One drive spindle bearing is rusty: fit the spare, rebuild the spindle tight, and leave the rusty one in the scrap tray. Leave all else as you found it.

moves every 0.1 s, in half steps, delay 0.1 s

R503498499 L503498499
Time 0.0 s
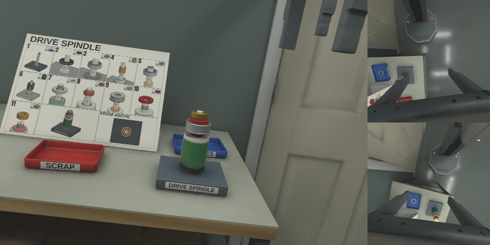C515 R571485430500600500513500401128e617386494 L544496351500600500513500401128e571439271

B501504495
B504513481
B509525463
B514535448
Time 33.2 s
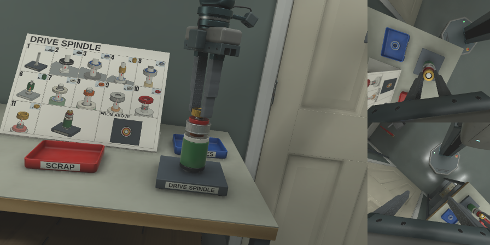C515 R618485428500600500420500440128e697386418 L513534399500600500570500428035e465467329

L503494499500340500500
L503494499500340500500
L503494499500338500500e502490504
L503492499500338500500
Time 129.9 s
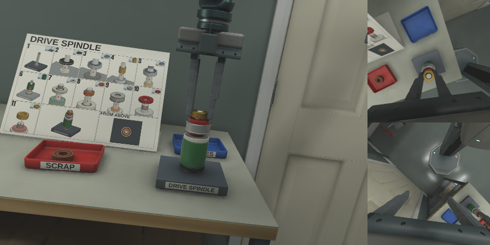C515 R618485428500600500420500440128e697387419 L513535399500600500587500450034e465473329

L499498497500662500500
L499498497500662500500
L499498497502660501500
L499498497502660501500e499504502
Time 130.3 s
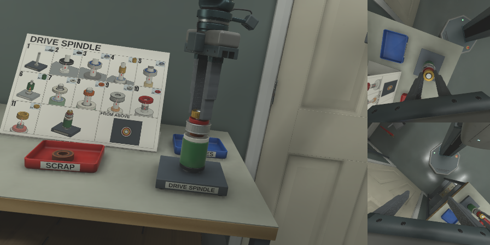C515 R618485428500600500420500440128e697386419 L513535399500600500529500404034e465474329

L499498497502660501500
L499498497502662501500
L499498497502662501500
L499498497502662501500e499500502
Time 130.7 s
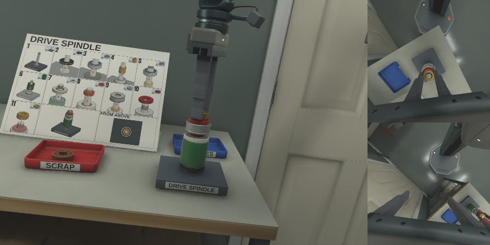C515 R618485428500600500420500440128e697386419 L513535399500600500447500415034e465474330

L499498497502662501500
L500498496502660501500
L500498496502660501500
L500498496500660500500
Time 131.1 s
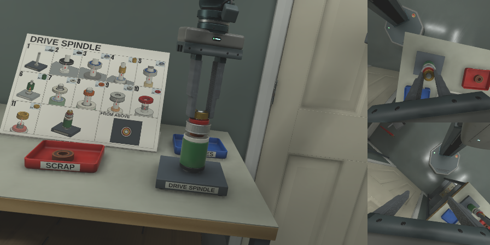C515 R618485428500600500420500440128e697386419 L513535399500600500401500484034e465475330

L500498496500632500500e498498499
L500498496500586500500
hold
hold
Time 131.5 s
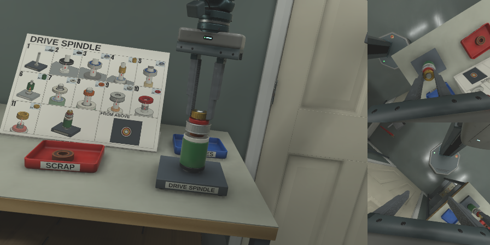C515 R618485428500600500420500440128e697386419 L513536399500600500409500541034e465474330

hold
hold
L500498496500492500514
L500498496500452500510
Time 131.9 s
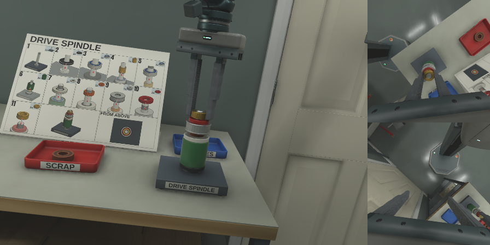C515 R618485428500600500420500440128e697386419 L513536399500600500409500541042e465474330

L499498497500406500500
L501498498500368500500
L501498498500350500500
L503500499500342500500
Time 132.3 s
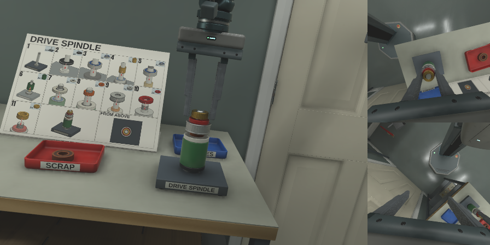C515 R618485428500600500420500440128e697386419 L513535399500600500401500486044e465475330

L501500498500340500500e499498502
L501500498501340498500
L501498498501340498500
L501498498501340498500e501494498
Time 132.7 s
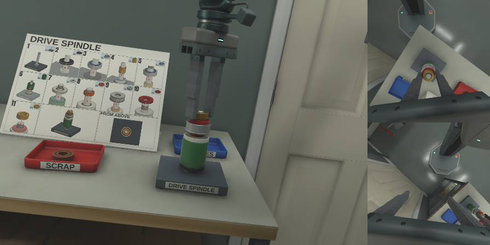C515 R618485428500600500420500440128e697386419 L513536399500600500445500416044e465474329

L501498498500338500500
L500498500500338500500
L501496498500338500500
L501496498500340500500
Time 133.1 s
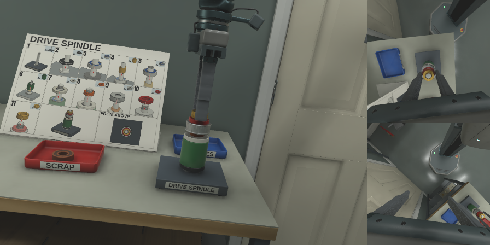C515 R618485428500600500420500440128e697386419 L513536399500600500527500404044e465474329

L501498498500340500500e501498503
L503498499500340500500
L503498499500338500500
L504500498500338500500e500496500
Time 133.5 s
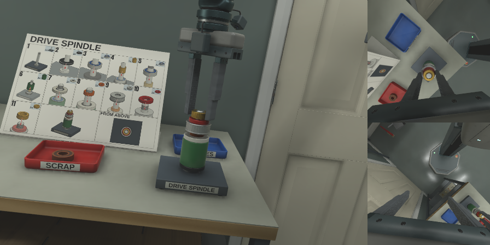C515 R618485428500600500420500440128e697386419 L513535399500600500590500457044e465473330

L501500498500338500500
L501498498502340501500
L501498498500340500500
L502498497500340500500e500496500
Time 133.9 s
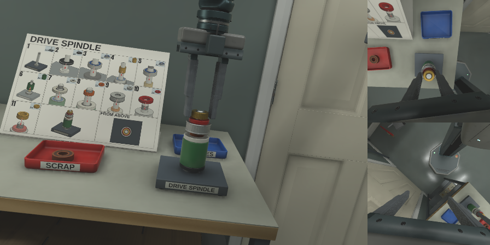C515 R618485428500600500420500440128e697386419 L513536399500600500592500540044e465473330

L502498497500338500500
L502498497500338500500
L501498498500338500500e500492500
L501498498500346500460
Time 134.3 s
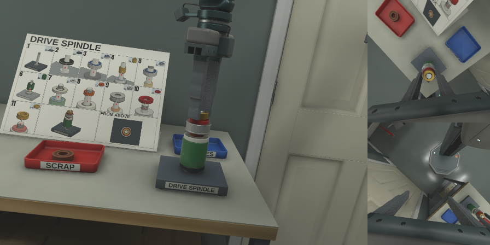C515 R618485428500600500420500440128e697386419 L513536399500600500530500596044e465472329

L501498498500416500460
L501498498500508500465
L502498497500590500500
L502498497500634500500
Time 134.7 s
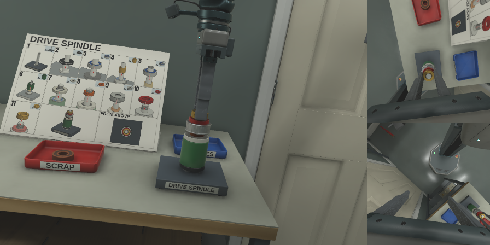C515 R618485428500600500420500440128e697386419 L513536399500600500510500600034e465472329

L502498497500652500500e501504503
L501498498500658500500
L501498498500660500500
L501498498500660500500
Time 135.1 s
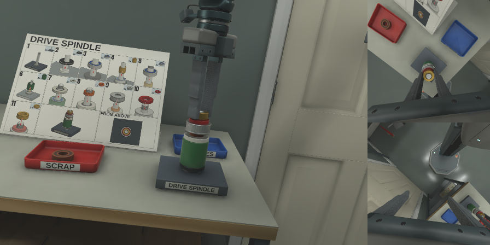C515 R618485428500600500420500440128e697386419 L513536399500600500579500561034e465472330

L501498498502660501500e502504504
L501498498502660501500
L501500498502660501500
L501500498500660500500
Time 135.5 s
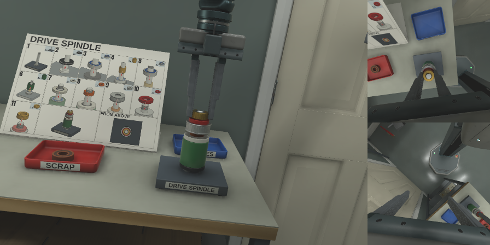C515 R618485428500600500420500440128e697386419 L513536399500600500598500481034e465473330

L499500497500660500500e502500504
L499498497500660500500
L499498497500660500500
L499498497502660501500
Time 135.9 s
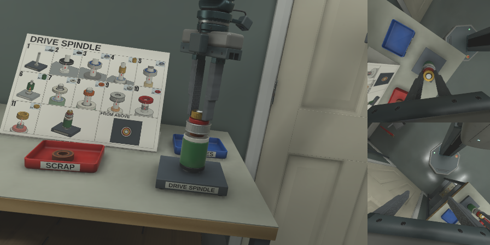C515 R618485428500600500420500440128e697386419 L513536399500600500550500414034e465473330

L499498497502660501500
L499498497502656501500e501504503
L499498497502622501500
L499498497502576501500
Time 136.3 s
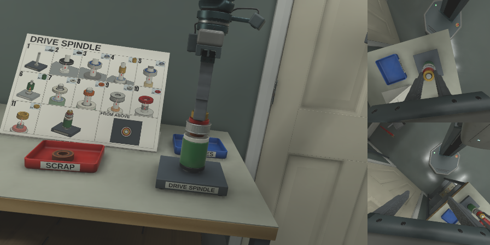C515 R618485428500600500420500440128e697386419 L513536399500600500472500404034e465474330

hold
hold
hold
hold
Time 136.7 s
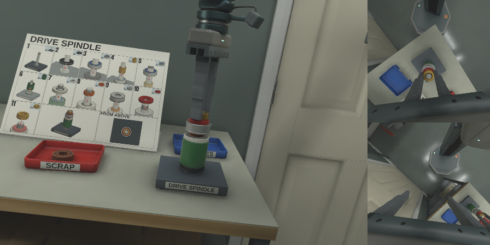C515 R618485428500600500420500440128e697386419 L513536399500600500457500410034e465474330

L499498497502516501500
L499496497502532501500
L499496497502546501500
L499496497502550501500
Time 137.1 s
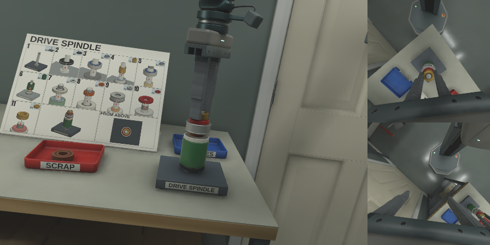C515 R618485428500600500420500440128e697386419 L513536399500600500446500416034e465474330

L499496497502552501500
L499496497502554501500
L499496497502554501500
L499498497502554501500
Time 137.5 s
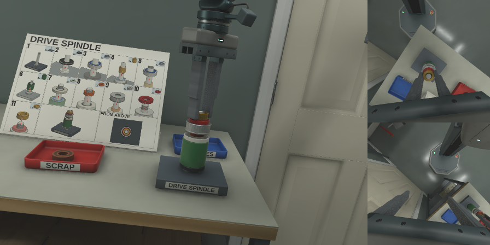C515 R618485428500600500420500440128e697386419 L513536399500600500425500434034e465475330

L499498497500554500500e499496502
L499498497500554500500
L499498497500556500500
L499498497500556500500
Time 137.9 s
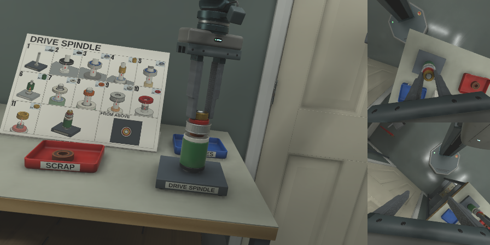C515 R618485428500600500420500440128e697386419 L513536399500600500409500458034e465474330

L499498497500556500500
L501498498500554500500
L501498498502546501500
L499498497500496500500
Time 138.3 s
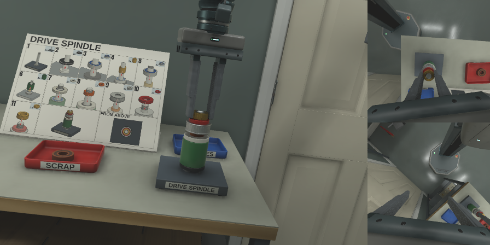C515 R618485428500600500420500440128e697386419 L513536400500600500402500483035e465475330

hold
hold
hold
hold
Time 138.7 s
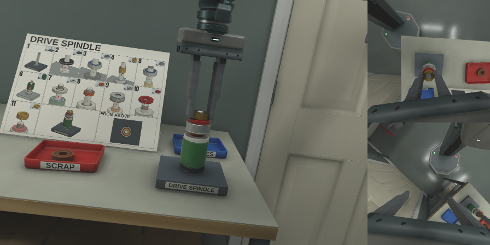C515 R618485428500600500420500440128e697386419 L513536399500600500403500477034e465475330

L501498498500496500526
hold
L501498498
hold
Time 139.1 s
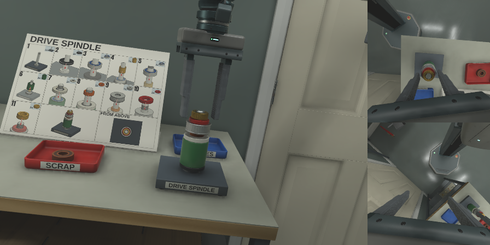C515 R618485428500600500420500440128e697386419 L513536399500600500403500475060e465475330

L501496498
L501480498
L500456496
L502424492
L506400485
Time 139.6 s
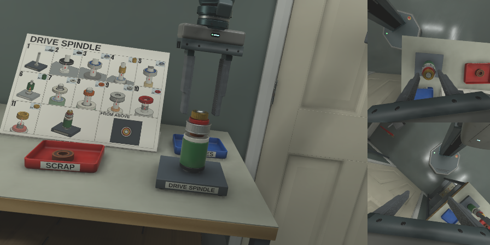C515 R618485428500600500420500440128e697386419 L513531399500600500403500475060e465472330

L516388473e501436494
L525386459e501430487
L534394443
L538406432
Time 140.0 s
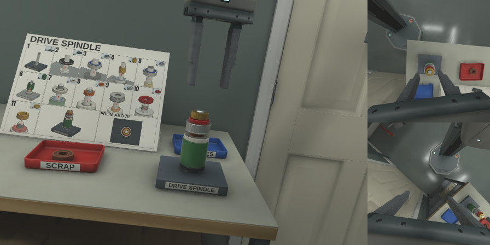C515 R618485428500600500420500440128e697386419 L516514394500600500403500475060e465462328

L537424434
L530442441
L520462458
hold
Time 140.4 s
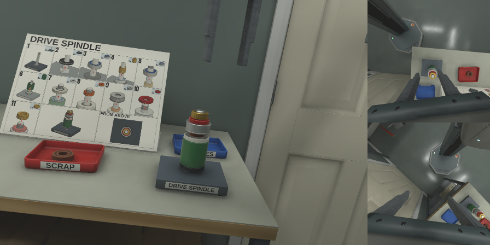C515 R618485428500600500420500440128e697386419 L521504385500600500403500475060e465456324

hold
hold
hold
hold
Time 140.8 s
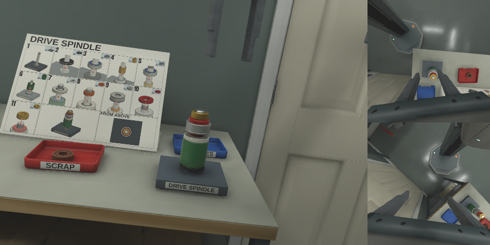C515 R618485428500600500420500440128e697386419 L521503384500600500403500475060e465455324

hold
hold
hold
hold
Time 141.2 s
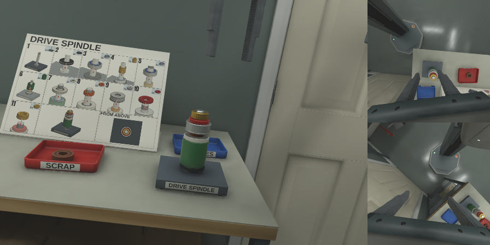C515 R618485428500600500420500440128e697386419 L521503384500600500403500475060e465455324

hold
hold
hold
hold
